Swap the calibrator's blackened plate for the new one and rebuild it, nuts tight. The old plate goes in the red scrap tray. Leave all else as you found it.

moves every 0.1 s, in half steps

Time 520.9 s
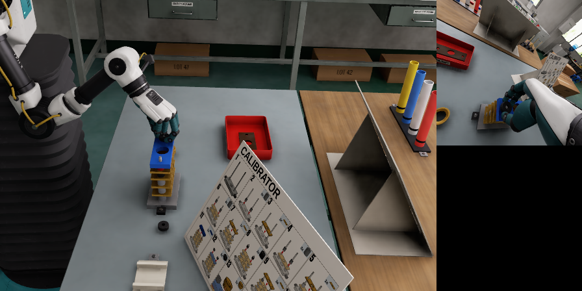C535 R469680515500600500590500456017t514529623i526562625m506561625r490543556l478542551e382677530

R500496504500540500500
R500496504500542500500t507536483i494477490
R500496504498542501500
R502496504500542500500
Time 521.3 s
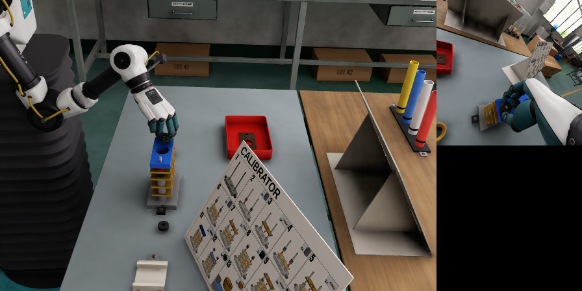C535 R469680515501600500574500433015t513530623i530559625m506561625r490543556l478542551e384676539

R502496504500542500500
R502496504500540500500t511536482i489480490m499483491
R500496504500542500500
R499496503501542502500t513534484i492480490m499484492
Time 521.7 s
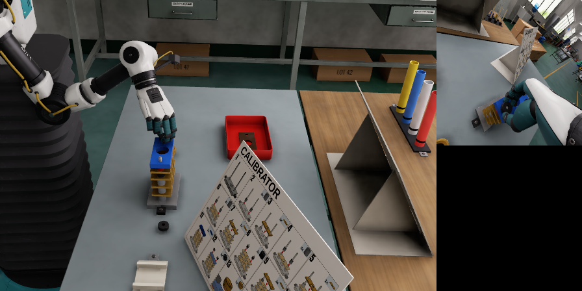C535 R469680515501600500552499415018t514529623i520564626m505561624r490543556l478542551e388674544

R499496503501542502500t509528489i501481493m501489495
R502496504500542500500t506532487i501478492m501489495
R504496504500540500500t505536484i496476490m500488494
R504496504500536500500t506538482i497475489m499487493
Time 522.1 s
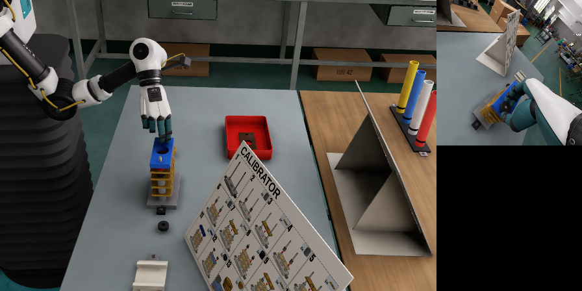C535 R468680515500600500527500404018t516528624i521564626m506559624r490543556l478542551e393672546

R504496503500528500500
R504496503500520500500
R504496503500512500500i488479490m500485493
hold
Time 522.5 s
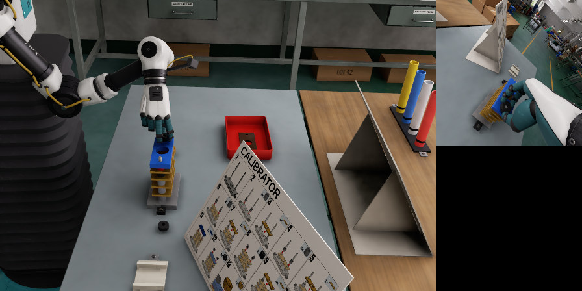C535 R468680515500600499511499401014t513530623i531558624m505560624r490543556l478542551e396670547

Rt511537482i488478489m500484492
hold
hold
R501496502502492499500t509529488i494481491m500488494
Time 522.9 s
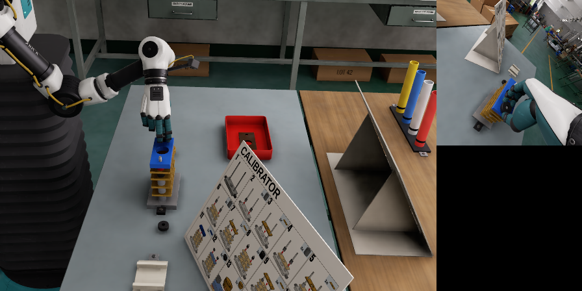C535 R469680515500600499511499401017t514529623i526561625m505560624r490543556l478542551e396670547

R501496502502482499500t503511497i499493497m500496498
R501498502500466500500t499499500i501500500m500501500
R501498502500450500500t498497500i501502500m501504500
R501498502500438500500t498495500i501504500m501505500
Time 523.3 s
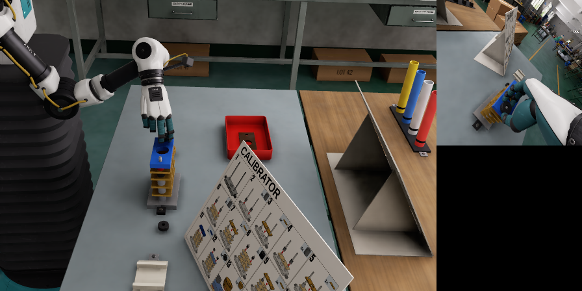C535 R469680515500600500531500405021t514526624i528563625m505563625r490543556l478542551e392672546

R499498503500430500500t500489500i500514500m501514500r500498503l501498502
R498498501500428500500t501491500i498513500m501514500r500497504l500499503
R498496501500426500500t502495500i497508500m501508500r500499505l501498505
R498496501500426500500i497502500r500499503l500499503
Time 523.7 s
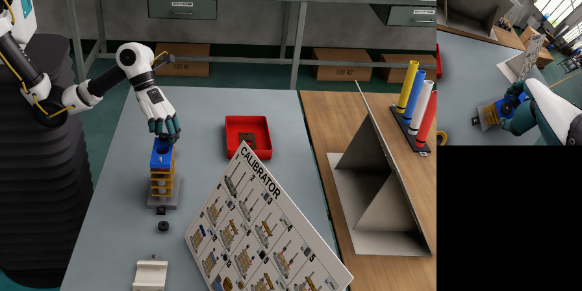C535 R469680515499600500571500430044t514517624i526575625m506577625r490541560l478540554e386675540

R498496501501426497500t501501501m500498501l501498503
R498498501502426499500i498500500r500500502l501499503
R499496503500426500500r500500502
R499496503500428500500r500500502l500500502
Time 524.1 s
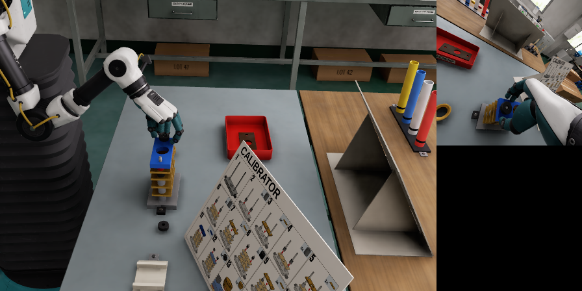C535 R469680515500600500596500473042t515518625i524576625m506575626r490541563l479539558e380677524

R499496503502428499500r500500502
R496498502502426499500r500500502l500500501
R498498501502426499500r500500502
R499498503503428501500
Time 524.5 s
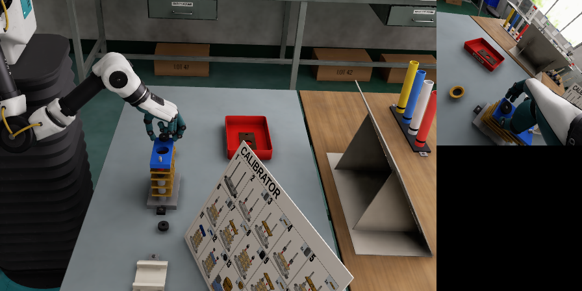C535 R469680515500600499598500522042t515518625i523576625m506575626r490540565l479539559e377671502

R499496503503428501500
R499496503503426501500
R498496501500426500500
R500496500500428500500
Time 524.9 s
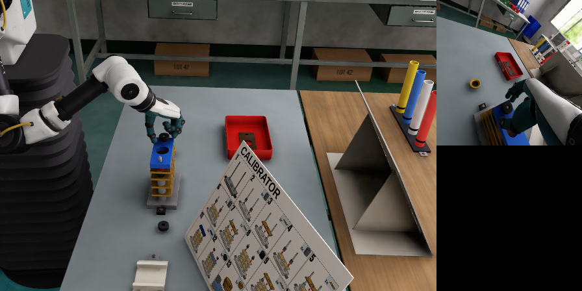C535 R469680515500600500579500561042t515518625i523576625m506575626r490540566l479539559e380662487

R501496502502428499500
R501496502503428501500
R501498502501428502500
R501496502500432500500
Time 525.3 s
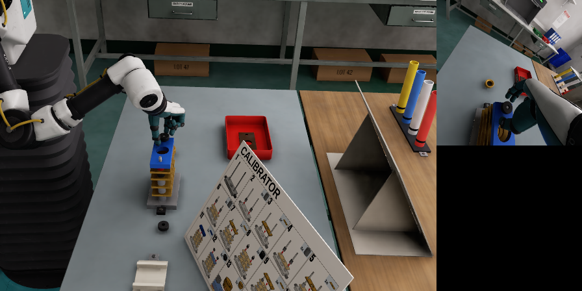C535 R469680515500600500535500594042t515518625i523576625m506575626r490540566l479539559e389658488

R499496503500442500500
R498496501500458500500
R498496501500472500500
hold
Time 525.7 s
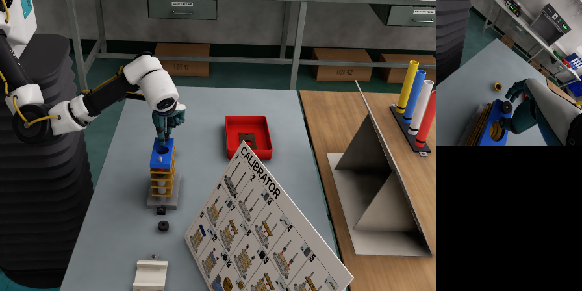C535 R469680515500600500505500600042t515518625i523576625m506575626r490540566l479539559e397657493

hold
hold
Rt500506500i500496500m500494500
hold
Rt500506500i500496500m500494500
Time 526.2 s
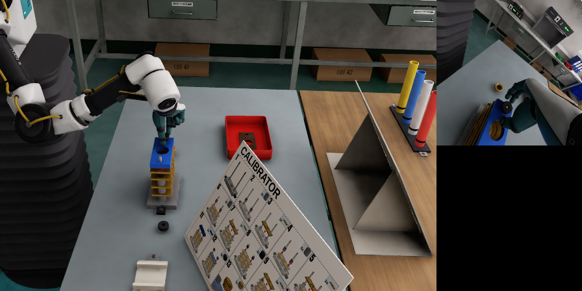C535 R469680515500600500503500600034t515522625i523573625m506570626r490540566l479539559e397657493

Rt500505500i500496500m500494500
Rt500505500i500496500m500494500
Rt500505499i500496500m500494499
Rt500505499i500496500m500499499
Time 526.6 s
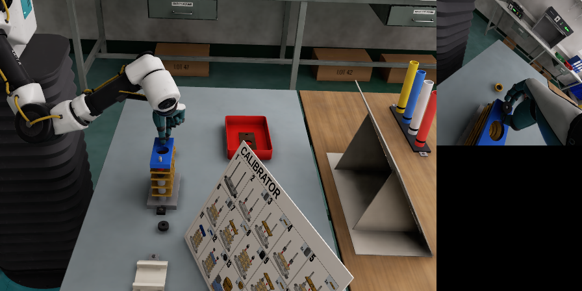C535 R469680515500600500503500600024t515527625i523568625m506565626r490540566l479539559e397657493

Rt500500499i500496500
Ri500496500
Rt500508498i500497499m500495498
Rt503528490i498488496m499486494r500500498l500501498
Rt505544479i497479492m499479490r500500497
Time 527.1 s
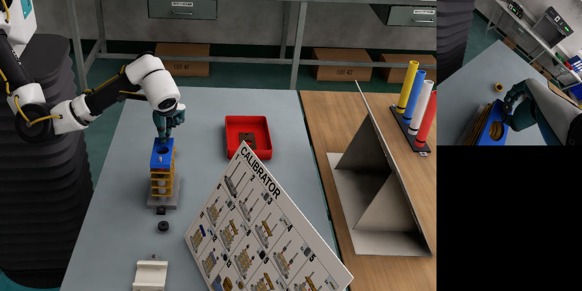C535 R469680515500600500503500600020t515529624i524565625m506564625r490540565l479539559e397657493

Rt506547473i497476490m499477488l501500497
R497496504500502500500m499477488r500500497l501500498
R498496505500504500500i495476490m499476488r500500497l501500498
R496496504500510500500t506546473l500500498
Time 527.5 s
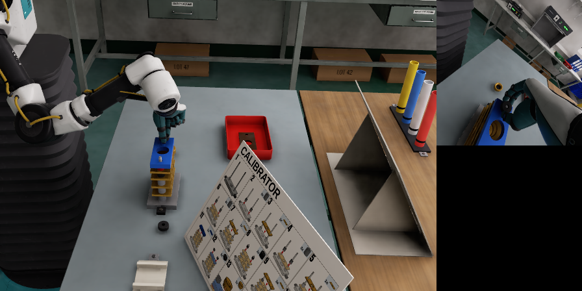C535 R469680515500600500504500600018t515531624i526563625m510564625r490540562l479539556e397657493

R496496504500514500500r500500497l500500498
R497496504499520498500
R499496503500522500500t509547472r500501497l500501498
R499496503500524500500
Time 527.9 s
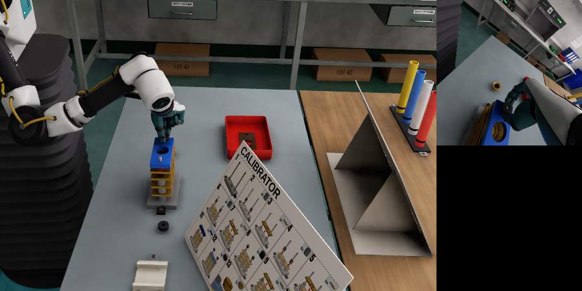C535 R469680515500600500516500599019t513530624i520564625m508564625r490540559l479540553e394658491

R501496502500524500500
R501496502500526500500t511547472m497475487r500501498l500501499
R501496502500526500500
R501496502499524498500
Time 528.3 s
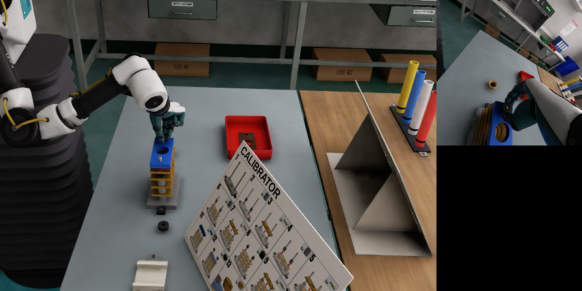C535 R469680515499600500532500595019t514530624i520564625m506563625r490542557l479541552e390658488

R501496502499524498500t509547472i500475489r499501499l500501499
R499498503500524500500
R499498503500526500500
R499498503500526500500
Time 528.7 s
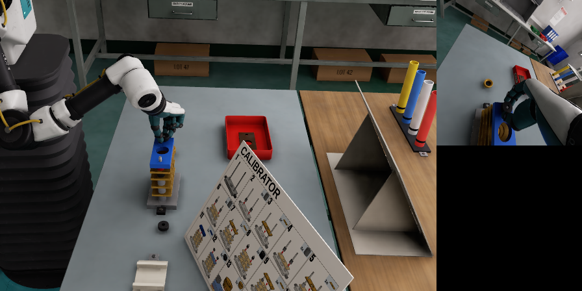C535 R469680515500600500547500588018t513530624i523564625m506563625r490543556l478542551e386659486

R501498502500524500500i497477490r500501500
R501498502500522500500
R501498502500518500500
R501498502500514500500
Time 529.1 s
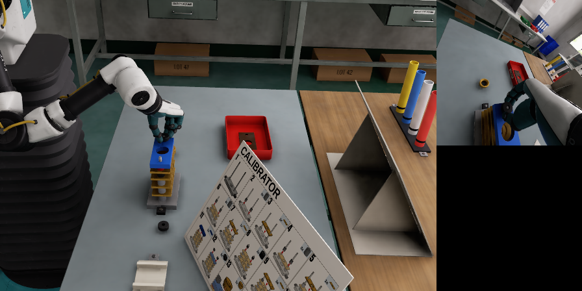C535 R469680515500600501559500581018t513530624i521564625m506564625r490543556l478542551e383660486

R500498500500510500500
hold
hold
hold
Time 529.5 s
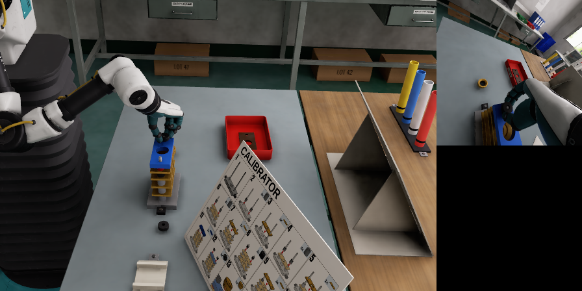C535 R469680515500600501562499578018t512530624i521564625m506564625r490543556l478542551e382660485

R501498502497504499500
R501496502497506499500t512547472i499476490
R501496502500512500500
R501496502500516500500
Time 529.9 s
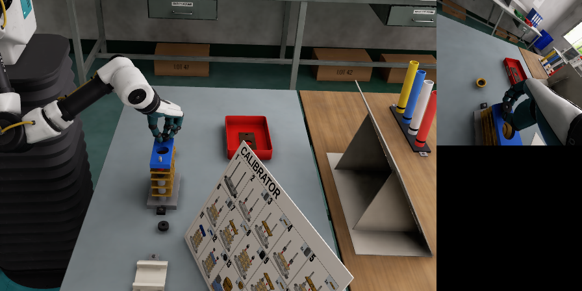C535 R469680515500600500566500575017t514531624i528562624m507563625r490543556l478542551e382660486

R497496504500520500500t511547472i493479491
R496496506500522500500
R498496505500522500500
R499498503500524500500
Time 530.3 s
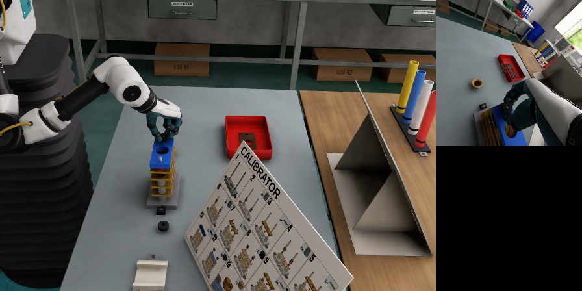C535 R469680515500600500575500566018t512531624i524563625m506564625r490543556l478542551e379662487

R501498502500524500500
R501498502500524500500t514547471i496477490
R501498502498522501500
R501498502498520501500
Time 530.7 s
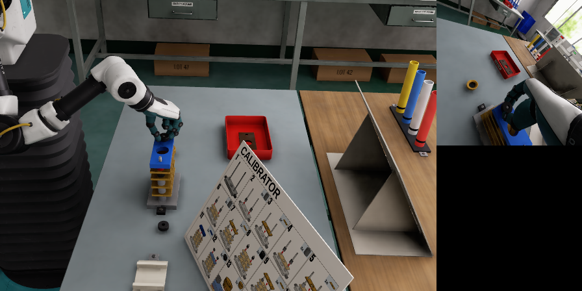C535 R469680515500600500585500553018t513531624i521564625m506563625r490543556l478542551e378664489

R501498502498514501500
R499498503500510500500
Ri500474489
hold
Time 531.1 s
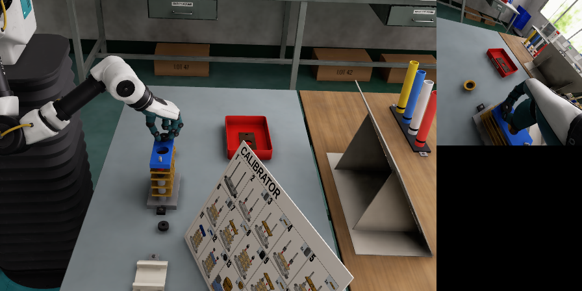C535 R469680515500600500587500549018t514530624i517565625m506563625r490543556l478542551e377665491

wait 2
Rt507527490i503484495m500488495
R499498503t499500500i499500500m500499500
Rt500498500i499502500m500502500
Rt500497500i498504500m500504500
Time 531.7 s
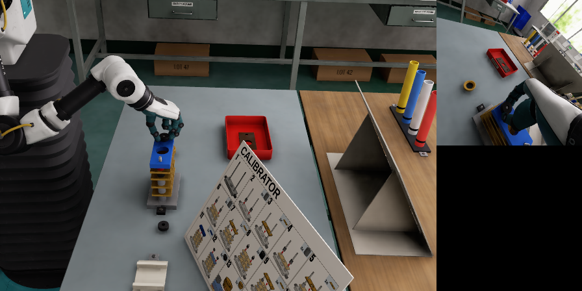C535 R469680515500600500587500549023t513527624i517566625m505564625r490543556l478542551e378666491

Rt501489499i499511500m500510500r500499502l500499501
Rt502486499i501511500m501511500r500500504l500500503
Rt501491500i503506500r500499504l500499503
Rt501498501i503501500r500497504l501498506
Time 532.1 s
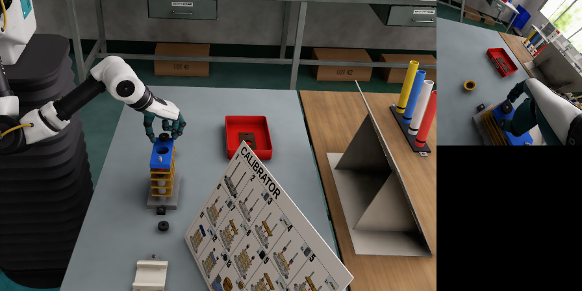C535 R469680515500600500588500548044t515517624i518576625m505574625r490543559l478542553e377666491

Ri504499500r500497504
Ri504499500r500499504l500500503
Rt500501500i503500500r500501503l500500502
Rr500500502
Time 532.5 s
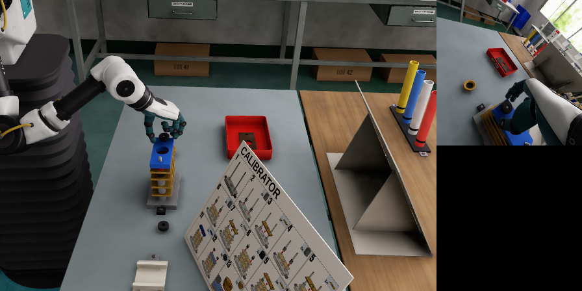C535 R469680515500600500588500548044t515517625i523576625m506576625r490540564l478540558e377666491

Rr500500502
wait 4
Rl500499501
hold
hold
R500486504
R499474503
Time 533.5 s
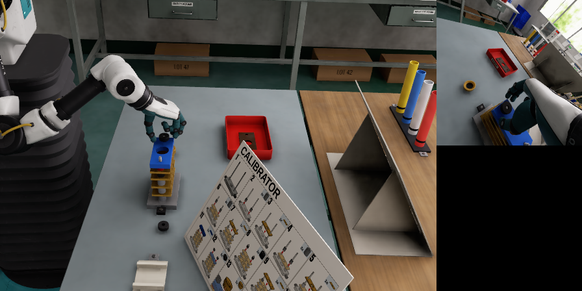C535 R469679515500600500588500548044t515517625i524576625m506576625r490540566l478539560e378666491

R500460496
R501460484500502500500
R506470463
R511484441
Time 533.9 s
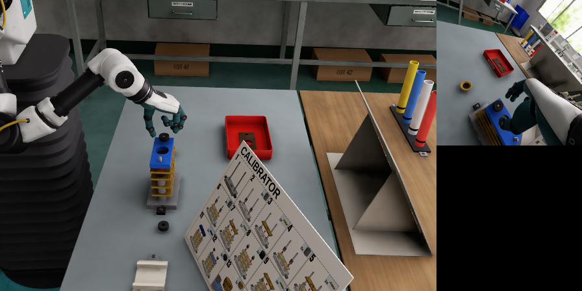C535 R470673510500600500588500547044t515517625i524576625m506576625r490540566l478539560e379660484

R511494423
R511494419
R510496417
R511498419
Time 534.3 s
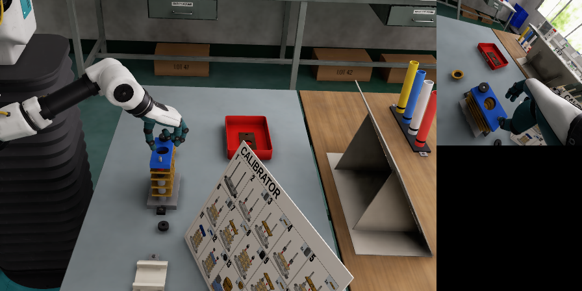C535 R472673494500600500588500547044t515517625i524576625m506576625r490540566l478539560e376646469

R512500416
R512502416
R512512420
R508524431
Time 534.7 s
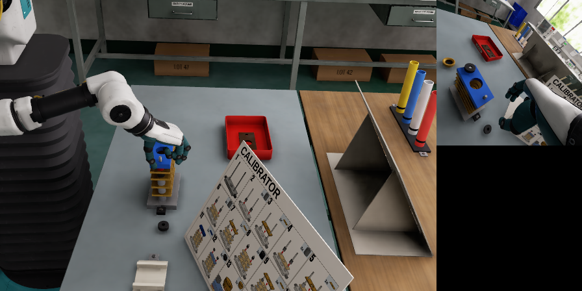C535 R474674479500600501588500547044t515517625i524576625m506576625r490540566l478539560e374635462

R502544450500502500500
R497558470500506500500
R492570484498506501500
R491572487497506499500
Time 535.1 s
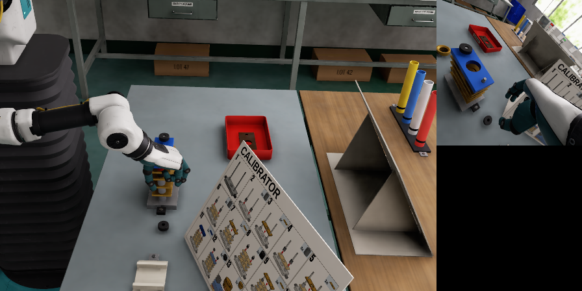C535 R474685471500600501589500545044t515517625i524576625m506576625r490540566l478539560e374639464

R491574487497506499500
R491568487500506500500
R493556490500504500500
R496544496
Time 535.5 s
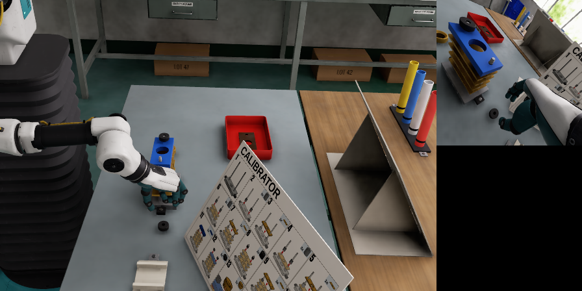C535 R472700468500600501591500542044t515517625i524576625m506576625r490540566l478539560e372646468

R496534497
R497528499
R500526500
R501526502
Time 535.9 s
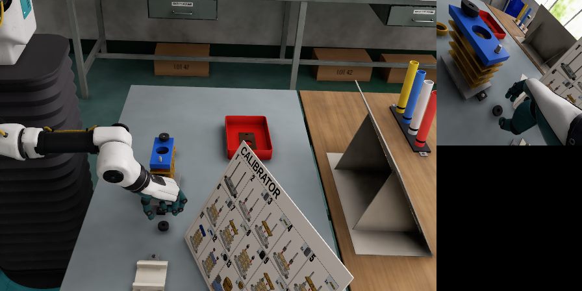C535 R472706468500600501591500542044t515517625i524576625m506576625r490540566l478539560e373649471

R499524503
R499520503
R499512503
hold
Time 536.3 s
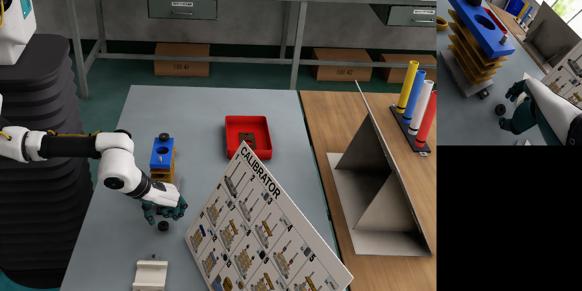C535 R472710468500600500591500542044t515517625i524576625m506576625r490540566l478539560e374652474

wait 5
R498496501
hold
R498500501
R498506501
R499512503
R499514503
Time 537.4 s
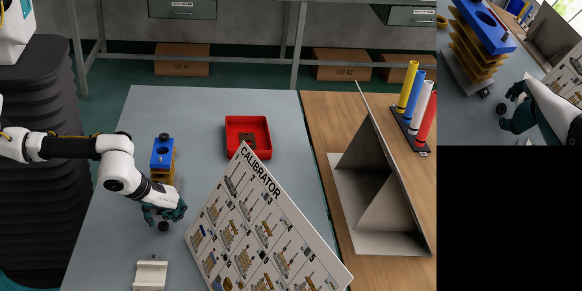C535 R472712468500600500591500542044t515517625i524576625m506576625r490540566l478539560e374653474

R497516504
R497516504
R497516504
R499514503
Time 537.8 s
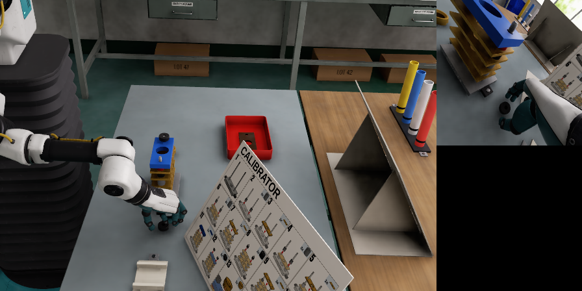C535 R472716468500600501591500542044t515517625i524576625m506576625r490540566l478539560e375655476

R499510503
hold
R499498503
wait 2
Rt500505500i500495500m500495500
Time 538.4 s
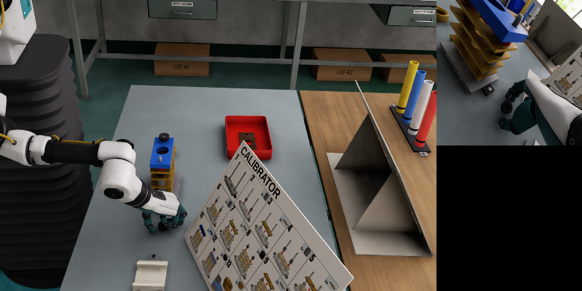C535 R472717468500600500591500542044t515517625i524576625m506576625r490540566l478539560e375655477

hold
Rt500505500m500495500
Rt500505500i500495500m500495500
Rt500504500m500495500
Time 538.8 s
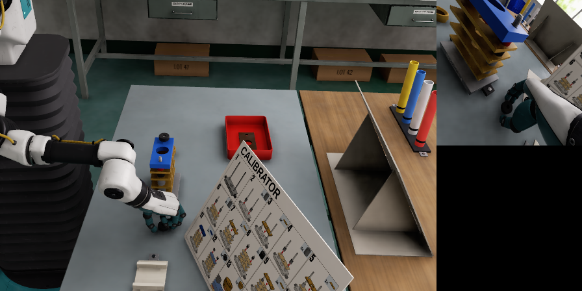C535 R472717468500600500591500542032t515523625i524571625m506570625r490540566l478539560e375655477

Rt500505500i500495500m500495500
Rt500505500i500495500m500495500
Rt500505500i500495500m500495500
Rt500501500i500495500m500495500
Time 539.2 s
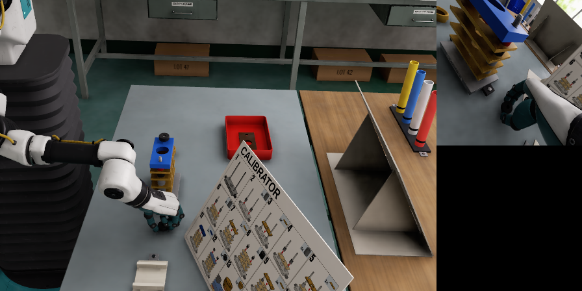C535 R472717468500600500591500542022t515527625i524565626m506564626r490540566l478539560e375655477

Rt500506498i500498499m500498499l501501499
Rt501513496i499496498m500496497r500500497l501501498
Rt502520494i499494498m500494497l501500497
Rt501517495m500493497r500500497l501500497
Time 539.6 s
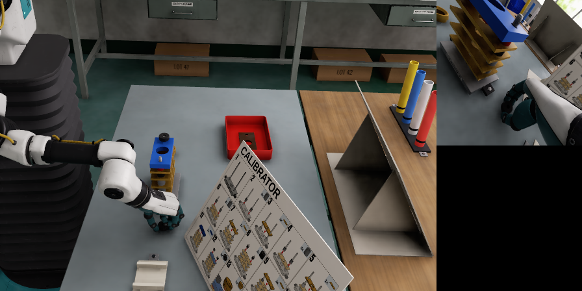C535 R472717468500600500591500542021t515529624i524565625m506564625r490540564l479539558e375655477

Ri499492498m500492497r500500497
Rr500500497l500500498
Rr500500497l500500498
hold
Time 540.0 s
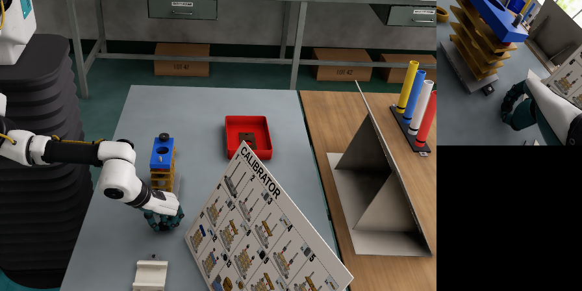C535 R472717468500600500591500542020t515530624i524565625m507564625r490540560l479539555e375655477

Rr500501497l500501498
R499488503
R499476503t502516496r500501498l500501498
R499458503
